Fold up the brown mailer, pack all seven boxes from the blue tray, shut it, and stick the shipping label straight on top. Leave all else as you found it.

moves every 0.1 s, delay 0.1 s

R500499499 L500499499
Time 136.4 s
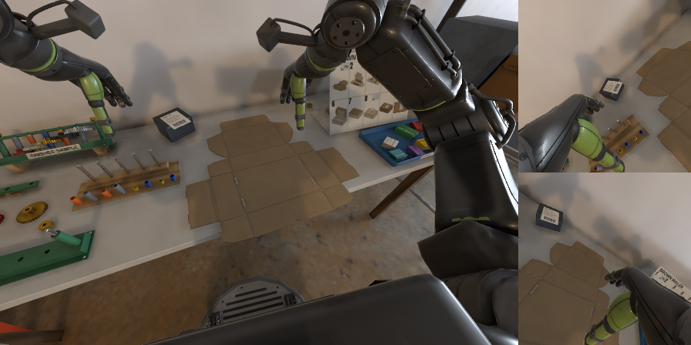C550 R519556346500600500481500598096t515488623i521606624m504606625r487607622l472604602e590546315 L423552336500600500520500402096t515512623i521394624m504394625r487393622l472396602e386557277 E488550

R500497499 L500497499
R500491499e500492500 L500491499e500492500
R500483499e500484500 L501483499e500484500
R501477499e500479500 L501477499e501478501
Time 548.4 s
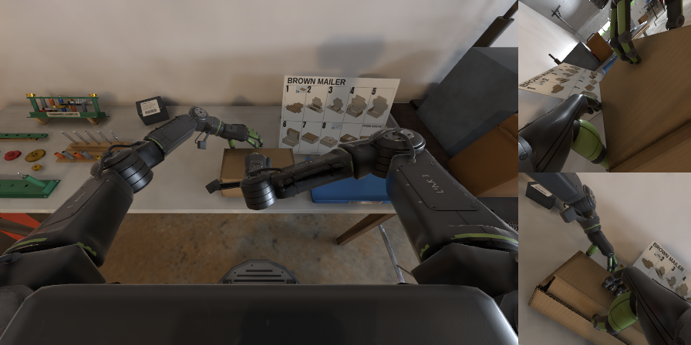C555 R494621331499598519498481598054t515516625i521583626m504586625r487580621l473582609e570569311 L487635373533594506406533502096t515512623i522403626m504394625r488393621l472395602e423580306 E500555

R500504499487500500500t500499500i500498500m500497500 Li500495499
R500505500488500500500t500493500i500502500m500499500 Li499495499
R501504500489500500500e502497501 Li499495499
R501504499492500500500 Li499496499
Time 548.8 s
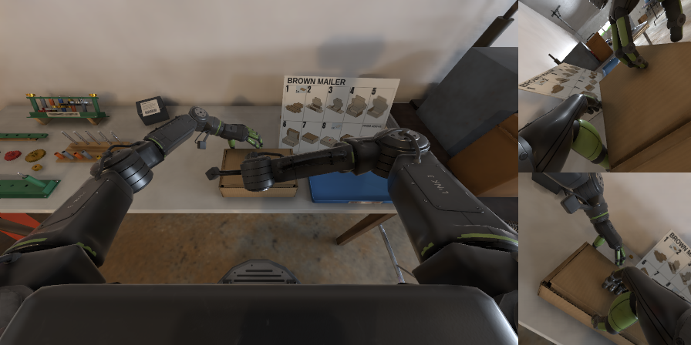C555 R494623330500600501498499600058t515512625i521584626m504585625r487584621l473587609e571568311 L487634373533594506406533503096t515512623i521396625m504394625r488393621l472395602e423580306 E500555

R500503500495500500500m500498500
R500503499496500500500
R500502499
R500501499499500500500
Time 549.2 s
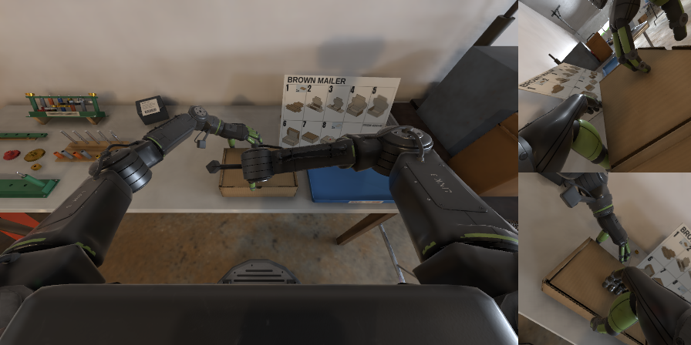C555 R494624330500600495498505600060t515510625i521585626m504584625r487584621l473587609e571568311 L487634373533594506406533503096t515512623i521394624m504394625r488393621l472395602e423580306 E500555

Rm500501500
hold
Ri501499499
hold
hold
Ri500500501
hold
hold
Ri499500500
R501501500
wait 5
Rm501500501
hold
hold
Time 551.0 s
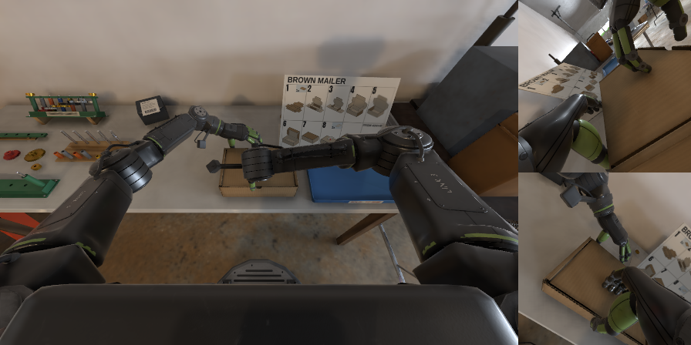C555 R494624331500600495498505600059t515510625i521584625m505584625r487584621l473587609e572568311 L487634373533594506406533503096t515512623i521394624m504394625r488393621l472395602e423580306 E500555

Ri500501500
hold
Rm500501501
hold
Rm499502500
hold
hold
Ri500499500
hold
hold
Ri501499500m500502501
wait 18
Rm500503501
hold
hold
hold
hold
Rm499503501
hold
hold
hold
hold
Rm500503501
R501498499 L499496500t500486501i500508501m500509500r500509500l501506503
R503489499 L495489503t500483501i500512501m500513500r500513500l501509505
R505479499 L491481506501500501500t500485501i500514501m500513501r500512500
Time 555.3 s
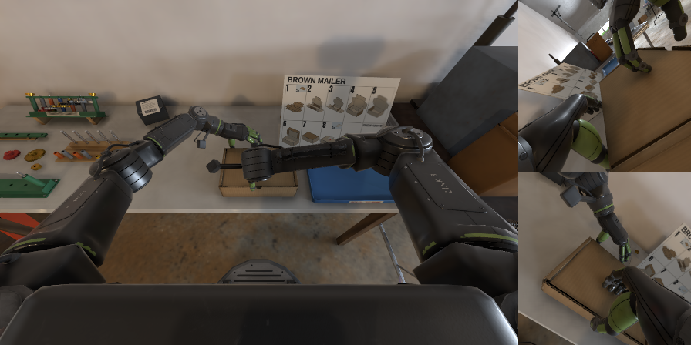C555 R494623330500600495498505600060t515510625i522584625m504586626r487584621l473587609e572567311 L487633373533594506406533503090t515504624i521400625m504399625r488399621l472399604e423579307 E500555

R508471499500499500500m500498499 L486477507502502504500t500487500i500512500m500513500r500513500l500505503
R513471500500496500500 L483477507504504507500t500486500i500512500m500512500r500513500l500509503
R521478502499491499500e528482495 L481482505506505510500t500488500i500511500m500512500r500512500l500510502
R528486503499487499500e536485489 L481487504507506513500t500489500i500512500m500512500r500512500l500513501
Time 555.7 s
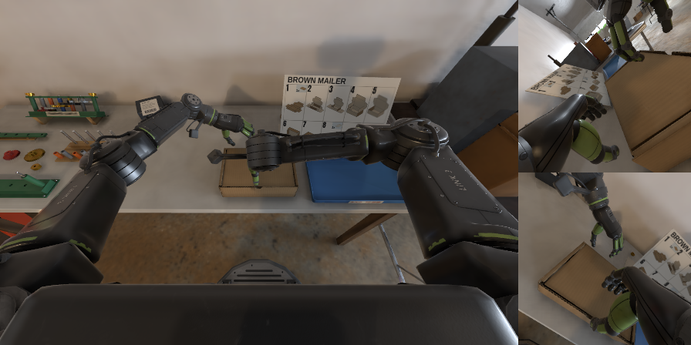C555 R499612330500600494494506600060t515510625i522584625m504585625r487584621l473587609e579561310 L480624377526596509404526508055t515486624i521416625m504416625r488416621l473410608e420572308 E500555

R531491504499486500500e540490484 L482489503507507514500t500501500i500504500m500505500r500506500l500509500
R531494504499486500500e539492482 L484490503507507513500t501492498i500505499m500502499r500505500l500508500
R530495504499485499500 L483493502507506513500t500498500i500505500m500505500r500504500l500506500
R530495504500485499500 L483492502508506514500m500505500r500504500l500505500
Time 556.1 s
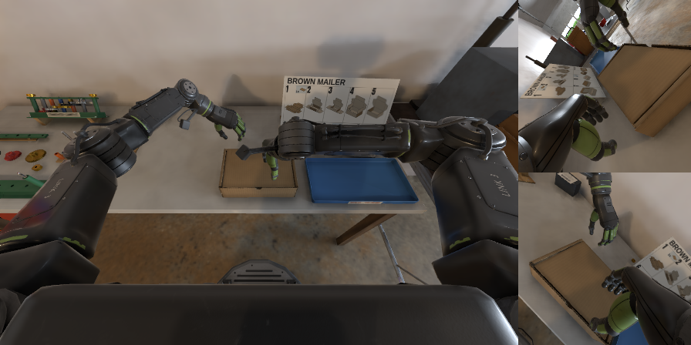C555 R512609332503600493473507596060t515510625i522584625m504585625r487584621l473587609e596557302 L471621379508598518402505519039t516478624i521425625m504424625r488425621l473422609e418566309 E500555

R529496504500486500500 L483492502508507513500i501500500m500500501
R529497504499486500500 L483493501507507513500t501487497i500506498m500502499
R530497504499485499500 L483494501507507513500t500498500i500502500m500501500
R529497504499485499500 L483494502507507513500t500493498i500505499m500504499
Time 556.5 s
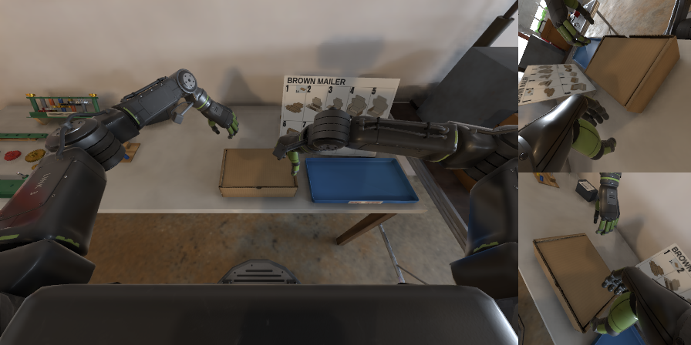C555 R525608334505600493452509587060t515510625i522584625m504585625r487584621l473587609e609555292 L463618381491595529406483528028t516472623i521431624m504428625r488428621l473426609e415561309 E500555

R528498504499486499500 L482495502507506514500t499506501i500497501m500500501e496487500
R529498504500486499500 L482495502508506514500
R530498503500485500500 L482496501508507513500i500497501m500499500
R529497503499485500500 L482498501507507513500
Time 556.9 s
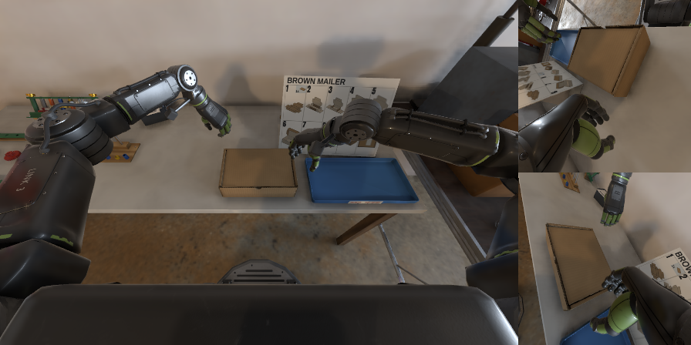C555 R537607336508600494434510575060t515510625i522584625m504585625r487584621l473587609e617554283 L455616383476588541415460534032t515476624i521429625m504429626r488428621l473426609e412556308 E500555

R529497504499485499500 L481499502507507513500
R529497504499485499500 L481500502507507513500
R528498504499485499500 L481502501507506513500
R529498504500485499500 L480503501508506513500
